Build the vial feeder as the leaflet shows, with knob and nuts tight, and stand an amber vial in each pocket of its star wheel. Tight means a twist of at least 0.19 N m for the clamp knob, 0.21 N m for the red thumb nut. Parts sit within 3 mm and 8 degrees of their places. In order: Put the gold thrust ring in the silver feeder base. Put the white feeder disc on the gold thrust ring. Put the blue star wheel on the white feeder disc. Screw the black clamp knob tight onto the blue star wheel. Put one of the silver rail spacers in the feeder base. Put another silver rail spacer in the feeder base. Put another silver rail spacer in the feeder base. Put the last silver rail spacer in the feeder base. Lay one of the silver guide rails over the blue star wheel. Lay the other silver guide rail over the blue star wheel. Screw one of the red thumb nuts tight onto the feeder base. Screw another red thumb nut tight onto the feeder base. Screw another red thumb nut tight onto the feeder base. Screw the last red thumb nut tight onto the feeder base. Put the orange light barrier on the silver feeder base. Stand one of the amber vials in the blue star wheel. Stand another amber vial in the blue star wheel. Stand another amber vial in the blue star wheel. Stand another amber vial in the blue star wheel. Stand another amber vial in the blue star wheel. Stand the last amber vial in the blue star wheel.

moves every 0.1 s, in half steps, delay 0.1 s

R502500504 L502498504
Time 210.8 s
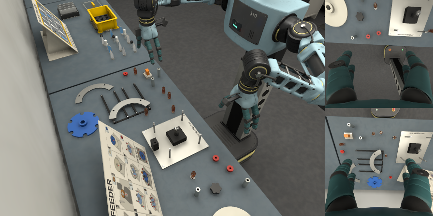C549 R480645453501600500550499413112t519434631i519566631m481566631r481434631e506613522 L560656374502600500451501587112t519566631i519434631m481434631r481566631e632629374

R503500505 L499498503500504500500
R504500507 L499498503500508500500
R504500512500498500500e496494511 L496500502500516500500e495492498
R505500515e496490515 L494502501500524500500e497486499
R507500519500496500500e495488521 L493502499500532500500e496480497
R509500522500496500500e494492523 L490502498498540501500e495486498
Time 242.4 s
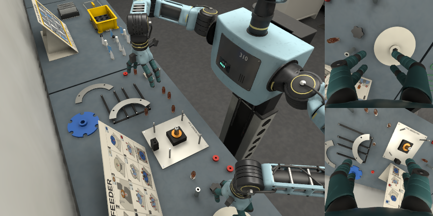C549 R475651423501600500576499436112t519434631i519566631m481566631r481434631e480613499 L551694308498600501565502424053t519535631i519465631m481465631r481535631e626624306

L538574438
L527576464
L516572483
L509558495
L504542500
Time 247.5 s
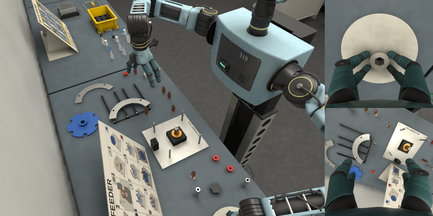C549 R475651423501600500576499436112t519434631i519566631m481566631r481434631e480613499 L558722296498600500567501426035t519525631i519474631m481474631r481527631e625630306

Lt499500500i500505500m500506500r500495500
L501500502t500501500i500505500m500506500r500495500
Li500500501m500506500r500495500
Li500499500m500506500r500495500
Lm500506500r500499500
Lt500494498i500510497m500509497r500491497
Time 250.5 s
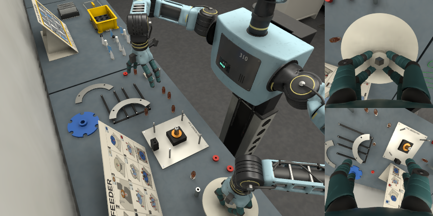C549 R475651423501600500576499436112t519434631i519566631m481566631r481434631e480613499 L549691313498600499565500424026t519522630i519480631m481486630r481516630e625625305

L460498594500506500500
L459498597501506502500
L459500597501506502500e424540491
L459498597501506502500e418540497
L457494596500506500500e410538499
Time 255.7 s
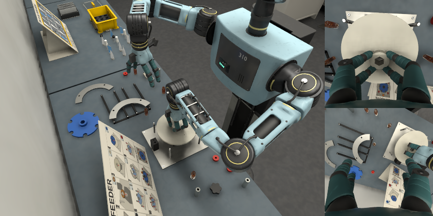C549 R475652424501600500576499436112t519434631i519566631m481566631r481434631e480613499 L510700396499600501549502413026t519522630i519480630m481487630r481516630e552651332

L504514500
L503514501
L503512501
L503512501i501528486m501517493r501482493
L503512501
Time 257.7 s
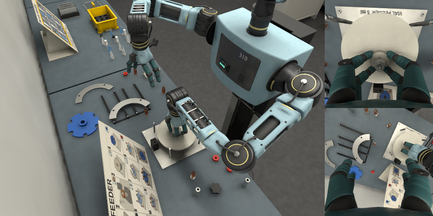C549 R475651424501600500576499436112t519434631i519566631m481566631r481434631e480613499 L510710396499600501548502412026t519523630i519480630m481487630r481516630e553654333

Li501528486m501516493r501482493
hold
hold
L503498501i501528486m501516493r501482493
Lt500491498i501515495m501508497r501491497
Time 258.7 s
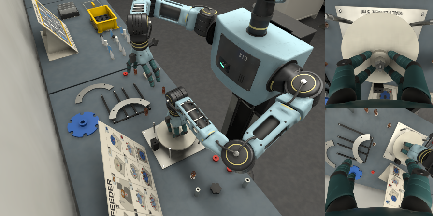C549 R475652424501600500576499436112t519434631i519566631m481566631r481434631e480613499 L510710396499600501548502412034t519527631i519477631m481484630r481519630e553654333

Li500485500m500477500r500525499
Lt500505501i500491500m500488500r500521499
Lt500498500r500512499
Lr500499500
Lr500493501
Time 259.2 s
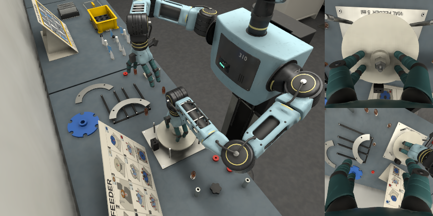C549 R475652424501600500576499435112t519434631i519566631m481566631r481434631e480613499 L510710396499600501548502412061t519539631i519462631m481461631r481546630e553654333

Lt500499500
hold
hold
L502494499r500498500
L502484499
L504472498
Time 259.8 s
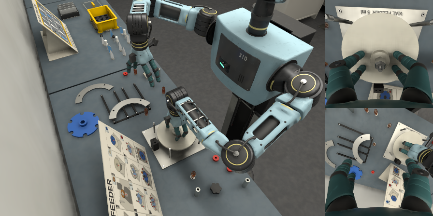C549 R475652424501600500576499436112t519434631i519566631m481566631r481434631e480613499 L510710396499600501548502412060t519538631i519462631m481461631r481539631e553654333

L504462498500498500500
L504456498
L504454498498498501500
L504452500
L503450501
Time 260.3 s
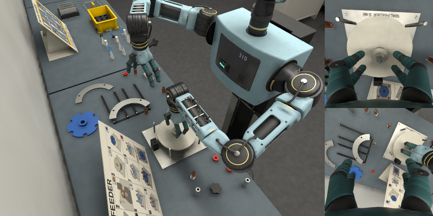C549 R475652424501600500576499436112t519434631i519566631m481566631r481434631e480613499 L510703396499600501549502413060t519538631i519462631m481461631r481538631e552652332

L504452503
L503462501
L503472501
hold
hold
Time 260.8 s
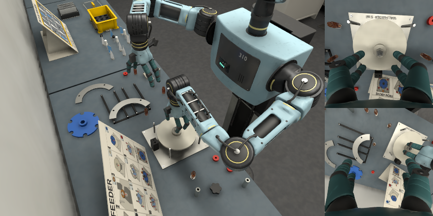C549 R475652424501600500576499436112t519434631i519566631m481566631r481434631e480613499 L510696396498600501549501413060t519538631i519462631m481461631r481538631e551649332

hold
hold
L506492486
L512486471
L523476448498500501500e525480456
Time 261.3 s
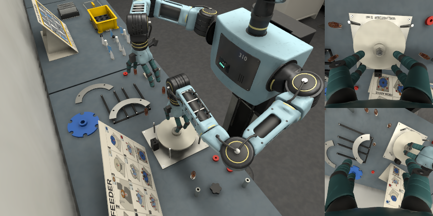C549 R475652424501600500576499436112t519434631i519566631m481566631r481434631e480613499 L510694396499600500549501413060t519538631i519462631m481461631r481538631e551649332

L534472429e537462436
L545476408e559458421
L552484391
L555492378
L557498373
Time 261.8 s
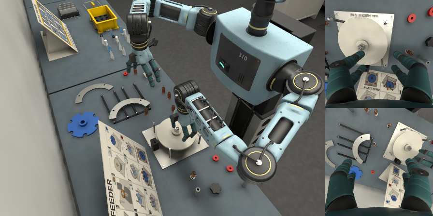C549 R475652424501600500576499436112t519434631i519566631m481566631r481434631e480613499 L517690380498600500549501413060t519538631i519462631m481461631r481538631e559643320

L556500371
L557500373
L558498372
L560498371
L560498371
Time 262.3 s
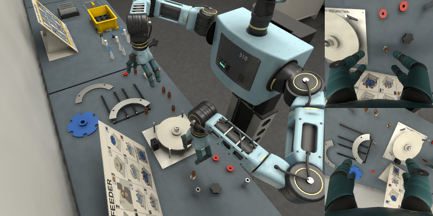C549 R475652424501600500576499436112t519434631i519566631m481566631r481434631e480613499 L527690355498600500549501413060t519538631i519462631m481461631r481538631e583639306

L559500369
L559500369
L562500370
L558500379
L552500391
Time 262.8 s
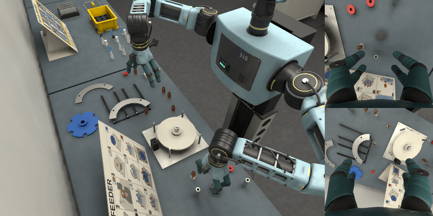C549 R475652423501600500576499436112t519434631i519566631m481566631r481434631e480613499 L537690331498600500549501413060t519538631i519462631m481461631r481538631e608632302

L543500409
L535500424
L527498444
L520498459
hold
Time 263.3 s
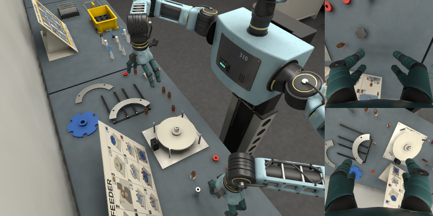C549 R475651423501600500576499435112t519434631i519566631m481566631r481434631e480613499 L546690312498600500549501413060t519538631i519462631m481462631r481538631e621626304

L506498490
hold
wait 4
L500500504
hold
hold
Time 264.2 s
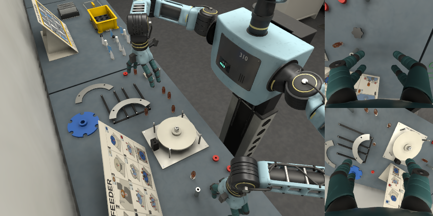C549 R475651423501600500576499436112t519434631i519566631m481566631r481434631e480613499 L547690310498600500549501413060t519538631i519462631m481462631r481538631e622626304

hold
hold
B501497503
B503487511
B505472523
B508458534
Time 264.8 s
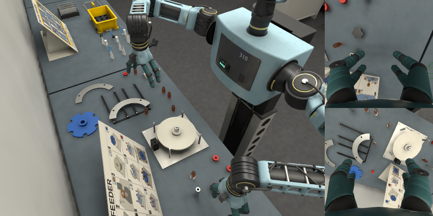C549 R474651423501600500577500436112t519434631i519566631m481566631r481434631e478613499 L547690310498600500550501413060t519538631i519462631m481462631r481538631e622626306

L493494513 B511448542
B513442547
B514441549
B513444547
B511452540
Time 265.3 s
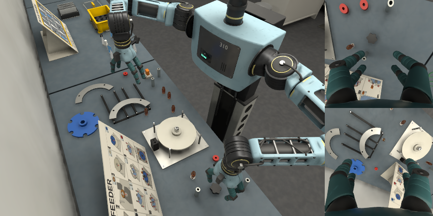C549 R459652427501600500585499447112t519434631i519566631m481566631r481434631e451613502 L546689325498600499561500420060t519538631i519462631m481462631r481538631e621626332

B508463531
B505476520
hold
hold
hold
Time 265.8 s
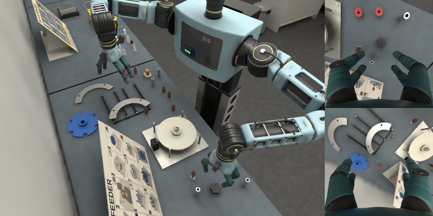C549 R446652427501600500590499457112t519434631i519566631m481566631r481434631e433613500 L544689335499600499569500428060t519538631i519462631m481462631r481538631e620626348

hold
hold
hold
hold
hold
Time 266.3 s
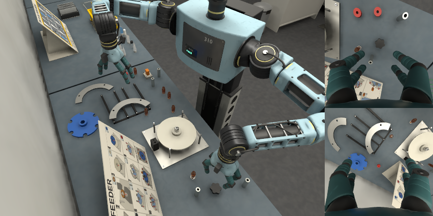C549 R447651426501600500590500457112t519434631i519566631m481566631r481434631e433613500 L545690334498600499569501428060t519538631i519462631m481462631r481538631e619626348

hold
hold
hold
hold
R487508502500498500500t500508500i500492500m500492500r500508500
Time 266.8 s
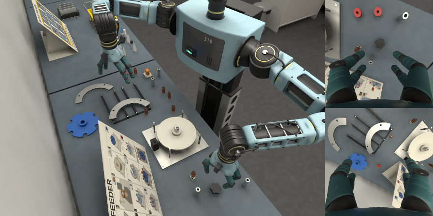C549 R447651426501600500590499457112t519434631i519566631m481566631r481434631e433613500 L545690334498600499569501428060t519538631i519462631m481462631r481538631e619626348

R474520497500496500500t500512500i500488500m500488500r500512500
R453538495500494500500t500511500
R435554490500492500500t500511499i500489499m500489499r500511499
R416568489500490500500t500511500i500489500m500489500r500511500
R402580489498488501500t500511500i500489500m500489500r500511500
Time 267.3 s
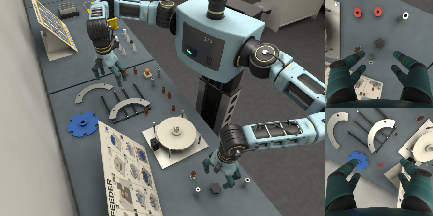C549 R440657425501600501592499460087t519449631i519552631m481552631r481448631e433615501 L545690335498600499569501428060t519538631i519462631m481462631r481538631e619626348

R394586486499486503500t500512500i500488500m500488500r500512500
R393588484499486503500t500511500i500489500m500489500r500511500
R391586483499486503500t500501500i500499500m500499500r500501500
R389584480499484503500t500508499i500488499m500488499r500512499
R385584482499486503500t500503500i500496500m500496500r500504500
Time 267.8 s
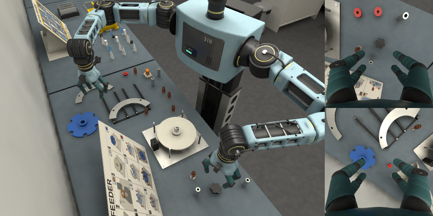C549 R419674421502600501595498469061t519462631i519540631m481540631r481460631e432621498 L545690335498600499569501428060t519538631i519462631m481462631r481538631e619626348

R387588481499484503500i500495500m500495500r500505500
R396596485497486504500t500508499i500488498m500488498r500512498
R411606489497488504500t500499500i500499500m500499500r500501500
R434610493497490504500t500499500i500501500m500501500r500499500
R453608497500492504500
